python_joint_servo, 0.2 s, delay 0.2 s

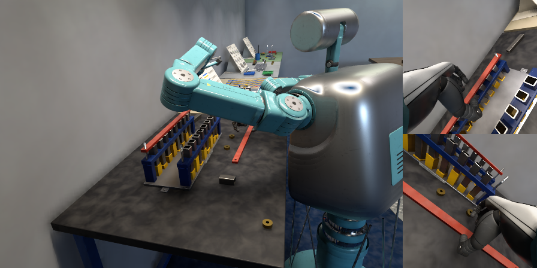R joints 92 17 -82 117 -129 78 -114, 447 62 39, -5 7 -100, 82 58 0, 35, tips 16 13 112, 15 82 116, 6 44 74. L joints 140 59 -100 115 -100 91 -108, 523 297 222, 1 0 -100, -94 -34 -1, 28, tips 16 -17 107, 17 -76 108, 6 -44 74. Torso joints 200. Base. Camera -343 810 502, 77 -50 -39, -57 -82 -8
right.servo_j([1.597, 0.298, -1.425, 2.040, -2.246, 1.365, -1.998])
right.gripper.move(0.035)
right.move_thumb(0.016, 0.013, 0.112)
right.move_index(0.015, 0.082, 0.116)
right.move_middle(0.006, 0.044, 0.074)
left.servo_j([2.439, 1.034, -1.751, 2.001, -1.750, 1.590, -1.881])
left.gripper.move(0.028)
left.move_thumb(0.016, -0.017, 0.107)
left.move_index(0.017, -0.076, 0.108)
left.move_middle(0.006, -0.044, 0.074)
torso.move(0.200)
base.move(0.000, 0.000, 0.000)

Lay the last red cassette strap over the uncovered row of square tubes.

right.servo_j([1.570, 0.301, -1.451, 2.036, -2.286, 1.343, -1.994])
right.gripper.move(0.022)
right.move_thumb(0.016, 0.023, 0.106)
right.move_index(0.016, 0.072, 0.107)
left.move_thumb(0.016, -0.017, 0.106)
